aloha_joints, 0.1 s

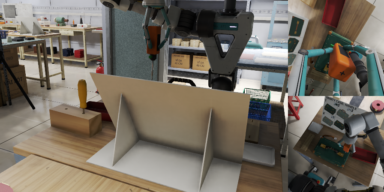R joints 131 57 -97 110 -66 103 56, 426 -210 1074, 0 0 -100, -100 2 0, 35, tips 0 -16 198, 25 15 199, -23 15 199. Torso joints 256. Camera 1371 243 1222, -84 -43 -32, -46 89 1
[2.286, 0.991, -1.697, 1.924, -1.143, 1.804, 0.983, 0.20, 0.000, -0.016, 0.198, 0.025, 0.015, 0.199, -0.023, 0.015, 0.199, 0.256]

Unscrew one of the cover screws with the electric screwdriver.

[2.290, 0.972, -1.686, 1.966, -1.113, 1.790, 1.044, 0.12, 0.000, 0.004, 0.191, -0.017, -0.002, 0.182, 0.018, -0.002, 0.181, 0.256]
